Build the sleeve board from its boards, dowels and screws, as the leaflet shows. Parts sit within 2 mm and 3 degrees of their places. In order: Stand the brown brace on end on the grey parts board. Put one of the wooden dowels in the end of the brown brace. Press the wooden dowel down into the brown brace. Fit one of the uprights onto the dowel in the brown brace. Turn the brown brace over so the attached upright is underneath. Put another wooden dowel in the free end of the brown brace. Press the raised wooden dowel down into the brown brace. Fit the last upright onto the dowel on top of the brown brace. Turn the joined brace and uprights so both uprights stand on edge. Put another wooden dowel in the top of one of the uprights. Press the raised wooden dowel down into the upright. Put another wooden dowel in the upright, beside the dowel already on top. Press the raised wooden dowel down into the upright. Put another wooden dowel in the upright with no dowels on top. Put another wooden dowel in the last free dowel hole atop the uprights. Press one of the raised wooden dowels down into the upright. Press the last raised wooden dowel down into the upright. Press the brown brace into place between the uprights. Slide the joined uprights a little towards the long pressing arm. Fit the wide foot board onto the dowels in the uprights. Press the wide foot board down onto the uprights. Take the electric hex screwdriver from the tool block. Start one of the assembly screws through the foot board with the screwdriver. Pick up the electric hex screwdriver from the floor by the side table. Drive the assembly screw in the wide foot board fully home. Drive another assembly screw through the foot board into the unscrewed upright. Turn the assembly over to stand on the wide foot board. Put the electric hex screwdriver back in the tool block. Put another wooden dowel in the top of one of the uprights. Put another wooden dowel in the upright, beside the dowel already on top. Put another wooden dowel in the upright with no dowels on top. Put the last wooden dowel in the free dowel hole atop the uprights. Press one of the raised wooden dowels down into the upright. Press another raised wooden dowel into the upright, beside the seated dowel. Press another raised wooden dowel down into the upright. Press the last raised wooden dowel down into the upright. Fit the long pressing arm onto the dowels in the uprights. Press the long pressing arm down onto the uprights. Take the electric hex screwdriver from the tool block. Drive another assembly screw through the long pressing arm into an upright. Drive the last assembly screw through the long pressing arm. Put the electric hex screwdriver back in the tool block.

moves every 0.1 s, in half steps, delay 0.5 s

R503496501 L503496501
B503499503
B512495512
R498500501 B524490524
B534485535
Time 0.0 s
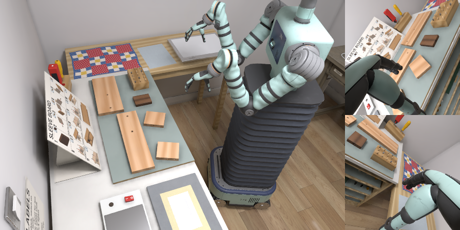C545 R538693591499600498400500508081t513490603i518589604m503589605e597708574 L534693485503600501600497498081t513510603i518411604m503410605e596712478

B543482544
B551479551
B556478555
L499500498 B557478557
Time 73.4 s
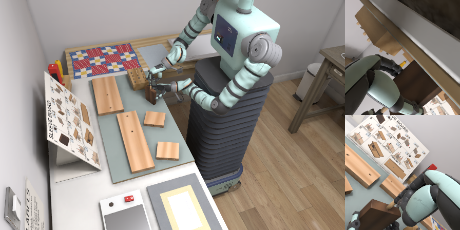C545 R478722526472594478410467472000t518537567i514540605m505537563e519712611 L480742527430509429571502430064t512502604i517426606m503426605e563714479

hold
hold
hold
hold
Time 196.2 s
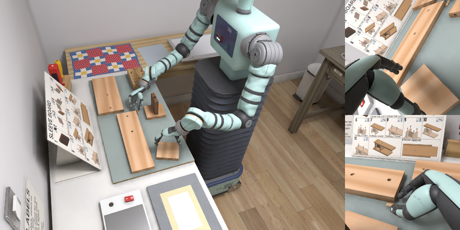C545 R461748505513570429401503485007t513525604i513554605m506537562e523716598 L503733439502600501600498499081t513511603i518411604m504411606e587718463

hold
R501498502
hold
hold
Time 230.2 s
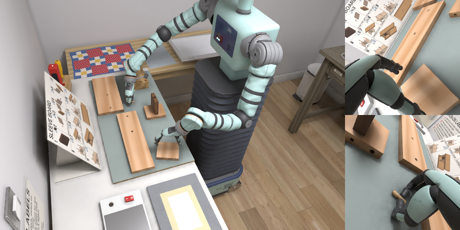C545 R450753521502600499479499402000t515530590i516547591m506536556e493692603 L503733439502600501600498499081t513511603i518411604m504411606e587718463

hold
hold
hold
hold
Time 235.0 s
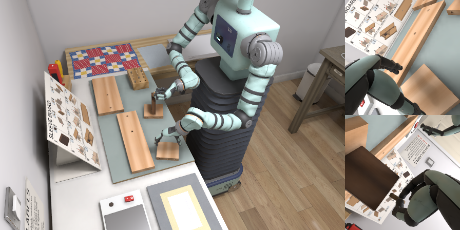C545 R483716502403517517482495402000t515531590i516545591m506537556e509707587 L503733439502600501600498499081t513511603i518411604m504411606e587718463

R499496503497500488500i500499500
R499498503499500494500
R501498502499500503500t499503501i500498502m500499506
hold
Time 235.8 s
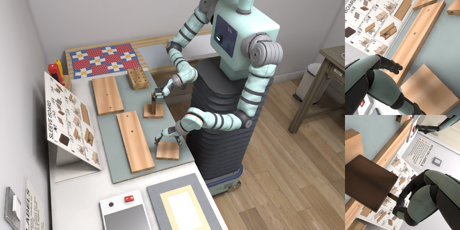C545 R481717503409538516481496402000t515533590i516544591m506537557e509707588 L503733439502600501600498499081t513511603i518411604m504411606e587718463

Rt500499499i500501499m500500499
Rt500493500i499508500m500500501
Rt500490500i498511500m500500502
Ri499510500
Rt500495500
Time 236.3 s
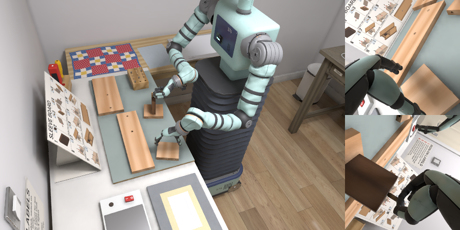C545 R481717503409537516481496402000t514534591i516543592m506536561e509707588 L503733439502600501600498499081t513511603i518411604m504411606e587718463

hold
hold
hold
hold
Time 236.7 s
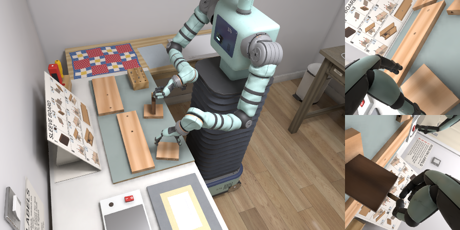C545 R481717503409537516481496402004t515527590i515551591m506536562e509707588 L503733439502600501600498499081t513511603i518411604m504411606e587718463

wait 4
R501498502
R497498502
R494498501
R492500502
R490500503
R492500502
R494500501
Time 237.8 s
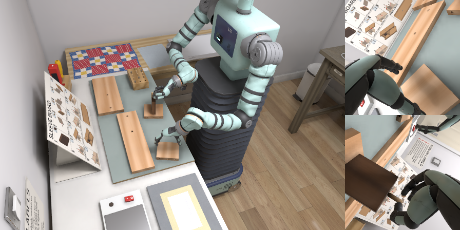C545 R481717503409537516481496402009t514524590i515555591m506536562e509707588 L503733439502600501600498499081t513511603i518411604m504411606e587718463

R497500502
R499500503
hold
hold
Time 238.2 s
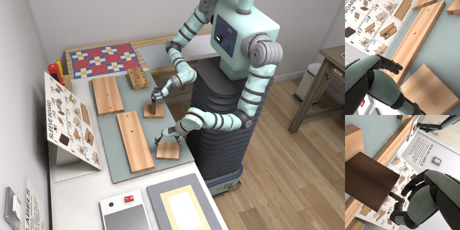C545 R479718503409537516481496402009t514524590i515555591m506536562e508706589 L503733439502600501600498499081t513511603i518411604m504411606e587718463

R501496502t500501500i500499500
Rt500505500i500495500
hold
Ri500495500
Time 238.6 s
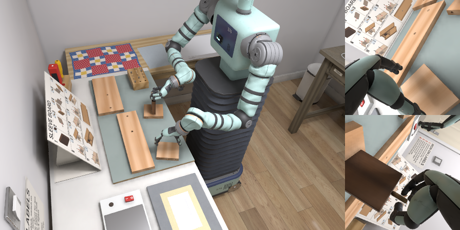C545 R478718503409537516481496402009t514524590i515555591m506536562e507706589 L503733439502600501600498499081t513511603i518411604m504411606e587718463

Ri500495500
Ri500495500
Rt500502500i501495500
Rt500499500i500499500
Rt500501498i500498498m500500499
Rm500500497
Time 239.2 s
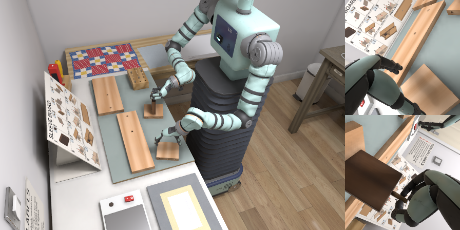C545 R478718503409537516481496402002t515529590i515550592m506536562e507706589 L503733439502600501600498499081t513511603i518411604m504411606e587718463

Rt501504498i501497498
Rm500500497
Rt501503500m500500497
hold
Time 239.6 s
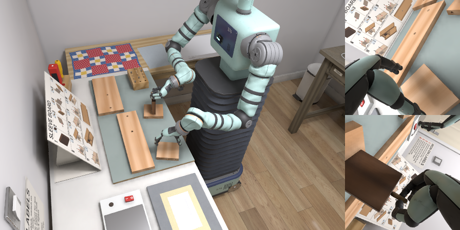C545 R478718503409537516481496402000t514529591i516547592m506536562e507706589 L503733439502600501600498499081t513511603i518411604m504411606e587718463

Rm500500498
R501498502t500501500i500499500m500501499
Rt499500500i500500501
Rt500496500i499506501m500500502
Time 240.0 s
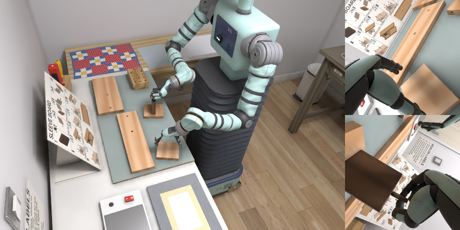C545 R478718503409537516481496402000t515530589i516546591m506536559e507706589 L503733439502600501600498499081t513511603i518411604m504411606e587718463

Rt499490502i498513501m499500505
Rt500488502i498515501
Rt499491501i498511500m500500504
Rt499495499
hold
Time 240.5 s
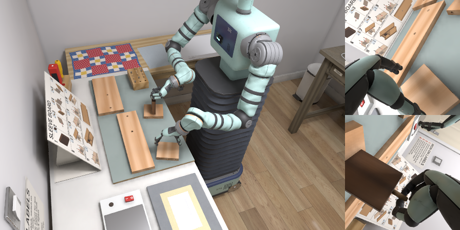C545 R478718503409537516481496402000t515530590i516545591m506537557e507706589 L503733439502600501600498499081t513511603i518411604m504411606e587718463

hold
hold
hold
R501494502
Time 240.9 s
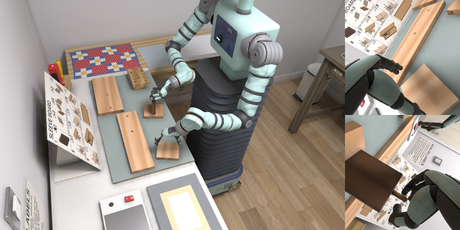C545 R478718503409537516481496402016t514519591i514559592m505537561e507706589 L503733439502600501600498499081t513511603i518411604m504411606e587718463

R501490502
R501484502
R502478503
R502472503499500498500
R502472503496500493500
R504474502490502487500
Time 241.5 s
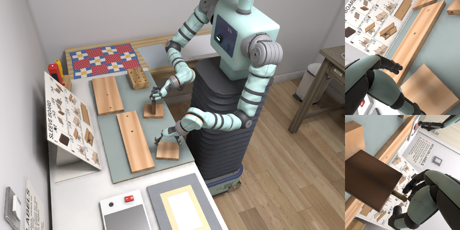C545 R478718503409537516481496402017t513518590i514560591m506537562e507706589 L503733439502600501600498499081t513511603i518411604m504411606e587718463

R506480503486502480500e502502503
R507486505483502475500
R506488506482502473500
R505488504482502473500
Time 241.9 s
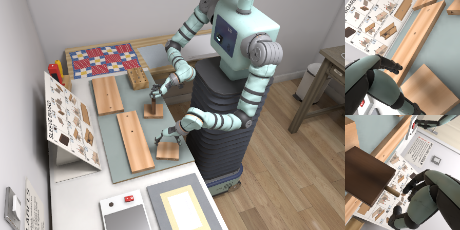C545 R478713503410540516481495402017t513518590i514560591m506537562e507706589 L503733439502600501600498499081t513511603i518411604m504411606e587718463

R505486504483502475500
R505486504483502475500
R505488504482502473500
R506490503482502473500
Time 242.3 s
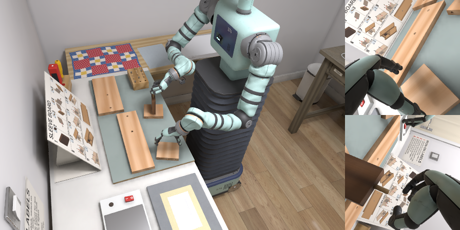C545 R479711503417555512478488403017t513518590i514560591m506537562e509707590 L503733439502600501600498499081t513511603i518411604m504411606e587718463

R505490504482502473500e503502505
R505488504483502475500
R505488504483502475500
R503492505482502473500
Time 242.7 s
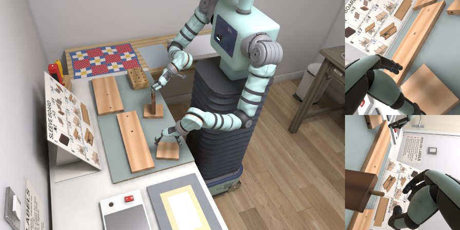C545 R480709504431572505474480406017t513518590i514560591m506537562e511709591 L503733439502600501600498499081t513511603i518411604m504411606e587718463

R500496504482502473500
R498498504483502475500
R498500504483502475500
R499500505482502473500
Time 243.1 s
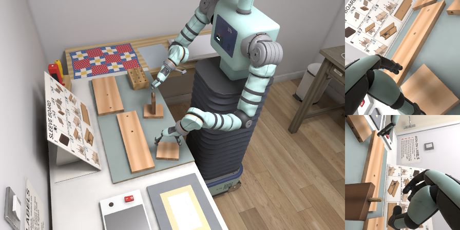C545 R481708504447584495468474409017t513518590i514560591m506537562e512710592 L503733439502600501600498499081t513511603i518411604m504411606e587718463

R499500505482502473500
R498502504483502475500
R498502504483500475500
R499500503485500479500
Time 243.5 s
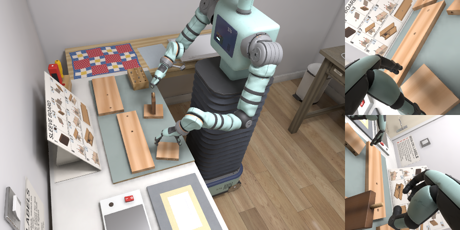C545 R482709504467593482459469414017t513518590i514560591m506537562e514711594 L503733439502600501600498499081t513511603i518411604m504411606e587718463

R499500503491502484500
R501500502495502491500
hold
hold
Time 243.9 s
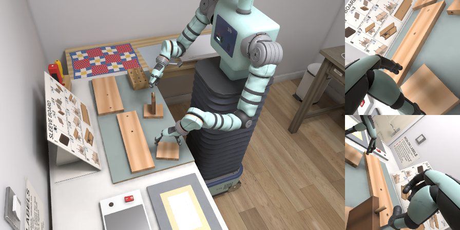C545 R482710504484595472453467418017t513518590i514560591m506537562e515712597 L503733439502600501600498499081t513511603i518411604m504411606e587718463

Rt501500500
Rt509505502i500505502m499500504
Rt529519501i500522508m499506524
Rt540536493i503544501m497540543
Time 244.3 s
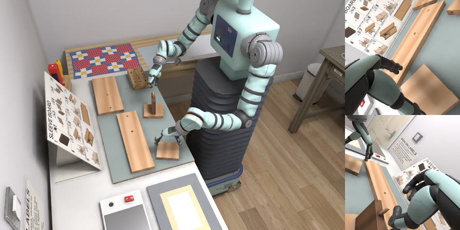C545 R482711504493594466449467421017t513518590i514560591m506537562e516712598 L502733439502600501600498499081t513511603i518411604m504411606e587718463

Rt535549480i507549491m499578529
Rt511552470i507536486m499582504
Rt494540474i507520487m499555485
Rt490522483
Rt494506497i499496505m500501499
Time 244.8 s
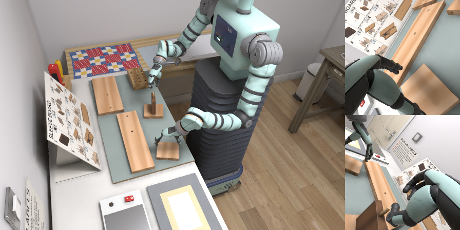C545 R482711504493594466449467421015t531527593i513573597m504537576e516712598 L503733439502600501600498499081t513511603i518411604m504411606e587718463

Rt496490508i493471520m499471513
Rt491476513i491443524m500429504
Rt481466509i494435516m502421475
Rt472460498i499449503m502445462
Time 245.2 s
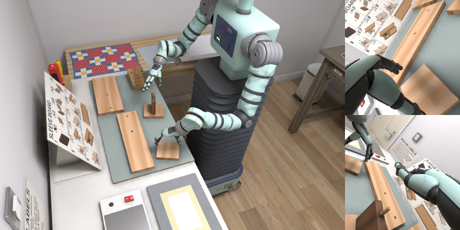C545 R482711504493594466449467421024t554583564i521618584m503621593e516712598 L503733439502600501600498499081t513511603i518411604m504411606e587718463

Ri501473498m502478465
Rt486483496i501490498
Rt495495498i500496499
Rt499499499
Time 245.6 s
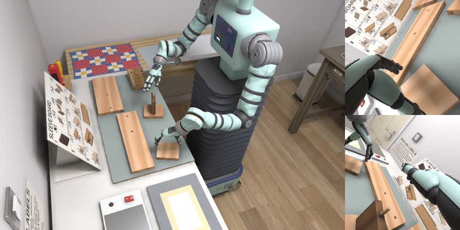C545 R482711504493594466449467421000t544572572i514582606m503575604e516712598 L503733439502600501600498499081t513511603i518411604m504411606e587718463

R502500503t499499499i500497499
R501502502
R501504502t499499499
R501506502t499499499
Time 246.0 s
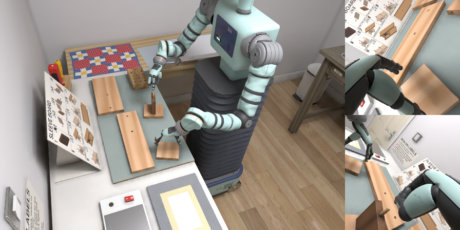C545 R482711504493594466449467421000t520539569i514544606m505537564e516712598 L503733439502600501600498499081t513511603i518411604m504411606e587718463

R501508502
R501510502t499500500
R503510501
R503510501
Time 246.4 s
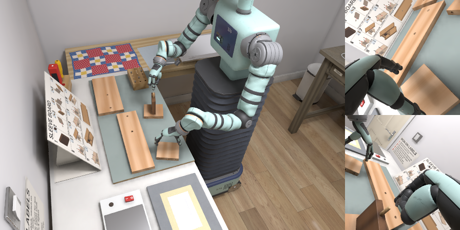C545 R482712504493594466449467421000t519538568i514540605m505536563e516712599 L503733439502600501600498499081t513511603i518411604m504411606e587718463

R501506502
R501502502
R502500503
hold
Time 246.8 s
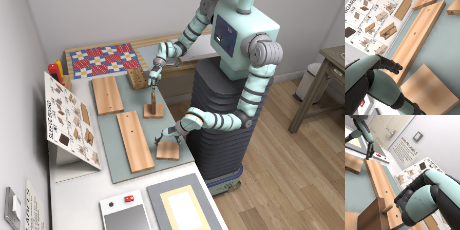C545 R482715504493594466449467421000t518537568i514540605m505536563e518713599 L503733439502600501600498499081t513511603i518411604m504411606e587718463

R501498502
Ri500499500
hold
R501502502
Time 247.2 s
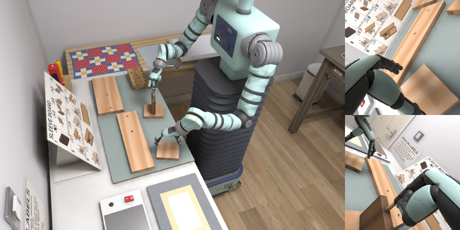C545 R482716504493594466449467421000t518537568i514540605m505536563e518713600 L503733439502600501600498499081t513511603i518411604m504411606e587718463

R500508500
R500512500
R501514502i500501500
R501518502
R501520502
R501520502
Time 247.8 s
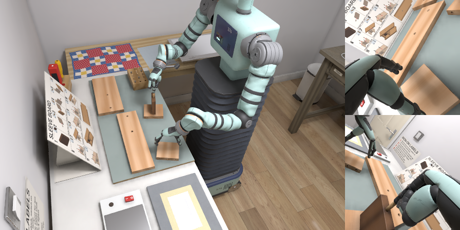C545 R482717504493594466449467421000t518537568i515539604m505536563e518713600 L503733439502600501600498499081t513511603i518411604m504411606e587718463

R501522502
R501524502
R498524501
R498524501
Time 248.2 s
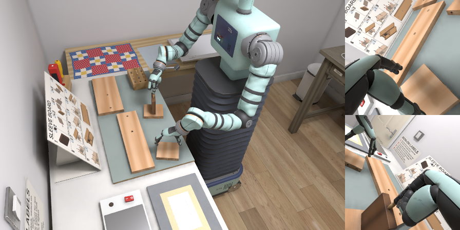C545 R482719504493593465449466421000t518537568i515539604m505536563e519714600 L503733439502600501600498499081t513511603i518411604m504411606e587718463

R500526500
R500526500
R498526501
R498528501
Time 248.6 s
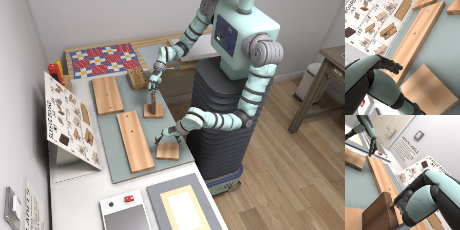C545 R482720504493593465449466421000t518537568i515539604m505536563e519714601 L503733439502600501600498499081t513511603i518411604m504411606e587718463

hold
R498528501i500501500
Ri499502500
R498528501
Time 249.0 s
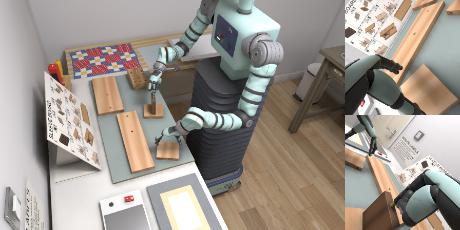C545 R482720504493593464449466421000t518537568i515540604m505536563e520714601 L503733439502600501600498499081t513511603i518411604m504411606e587718463

R498530501
hold
Ri499502500
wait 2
R497530499
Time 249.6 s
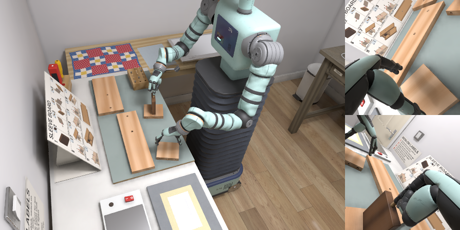C545 R482721504493593464449466421000t518537568i514540604m505536563e520714601 L503733439502600501600498499081t513511603i518411604m504411606e587718463

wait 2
Ri500502500
hold
R495530499
hold
Ri499503500
Ri499504500
R497532499i499504500
